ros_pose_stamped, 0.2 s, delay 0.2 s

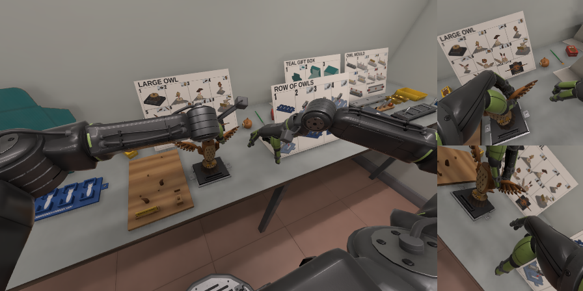R 412 -335 100, 0 2 -100, 94 34 0, 96, tips 15 -12 123, 24 106 124, 6 104 125, -10 40 66, -22 39 59. L 485 -196 148, 7 -42 -91, -100 -3 -6, 1, tips 16 -37 124, 23 -53 125, 6 -54 125, -11 -43 56, -22 -42 51. Base. Camera 98 -34 504, 68 -27 -68, -37 -93 0
right_pose: {position: {x: 0.4125, y: -0.3346, z: 0.1002}, orientation: {x: -0.573, y: -0.819, z: -0.007, w: 0.006}}
right_gripper: {position: 0.0960}
right_thumb: {thumb_x: 0.0148, thumb_y: -0.0116, thumb_z: 0.1232}
right_index: {index_x: 0.0238, index_y: 0.1060, index_z: 0.1242}
right_middle: {middle_x: 0.0062, middle_y: 0.1043, middle_z: 0.1250}
right_ring: {ring_x: -0.0102, ring_y: 0.0402, ring_z: 0.0657}
right_little: {little_x: -0.0216, little_y: 0.0393, little_z: 0.0590}
left_pose: {position: {x: 0.4845, y: -0.1959, z: 0.1477}, orientation: {x: 0.697, y: -0.683, z: 0.176, w: 0.128}}
left_gripper: {position: 0.0010}
left_thumb: {thumb_x: 0.0156, thumb_y: -0.0373, thumb_z: 0.1239}
left_index: {index_x: 0.0235, index_y: -0.0530, index_z: 0.1255}
left_middle: {middle_x: 0.0063, middle_y: -0.0536, middle_z: 0.1250}
left_ring: {ring_x: -0.0106, ring_y: -0.0429, ring_z: 0.0556}
left_little: {little_x: -0.0221, little_y: -0.0420, little_z: 0.0511}
base: {forward: 0.0000, left: 0.0000, turn_left: 0.000}

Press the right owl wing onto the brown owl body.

right_pose: {position: {x: 0.4126, y: -0.3347, z: 0.1002}, orientation: {x: -0.573, y: -0.819, z: -0.007, w: 0.006}}
right_thumb: {thumb_x: 0.0148, thumb_y: -0.0116, thumb_z: 0.1234}
right_index: {index_x: 0.0240, index_y: 0.1056, index_z: 0.1245}
right_middle: {middle_x: 0.0059, middle_y: 0.1063, middle_z: 0.1251}
right_ring: {ring_x: -0.0102, ring_y: 0.0401, ring_z: 0.0657}
right_little: {little_x: -0.0214, little_y: 0.0393, little_z: 0.0591}
left_pose: {position: {x: 0.4847, y: -0.1962, z: 0.1474}, orientation: {x: 0.698, y: -0.683, z: 0.175, w: 0.128}}
left_gripper: {position: 0.0034}
left_thumb: {thumb_x: 0.0154, thumb_y: -0.0346, thumb_z: 0.1242}
left_index: {index_x: 0.0248, index_y: -0.0548, index_z: 0.1258}
left_middle: {middle_x: 0.0061, middle_y: -0.0556, middle_z: 0.1251}
left_ring: {ring_x: -0.0108, ring_y: -0.0432, ring_z: 0.0552}
left_little: {little_x: -0.0215, little_y: -0.0415, little_z: 0.0514}
